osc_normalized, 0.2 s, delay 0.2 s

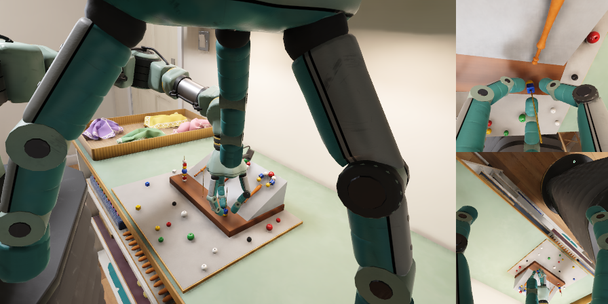R 330 -171 360, 0 0 -100, -57 82 0, 142, tips 0 -82 147, 71 41 147, -71 41 147. L 478 234 57, 1 -15 -99, 88 -47 8, 22, tips 0 19 146, 16 -10 147, -17 -10 147. Base. Camera 299 -282 448, 29 87 -41, 95 -29 7

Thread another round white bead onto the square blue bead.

[0.000, 0.000, 0.000, 0.000, 0.000, 0.000, -1.00, 0.000, 0.000, 0.000, 0.000, 0.000, 0.000, 0.000, 0.000, 0.000, 0.000, 0.003, 0.081, 0.000, 0.000, 0.000, 0.68, 0.000, 0.000, 0.000, 0.000, 0.000, 0.000, 0.000, 0.000, 0.000, 0.000, 0.000, 0.000]
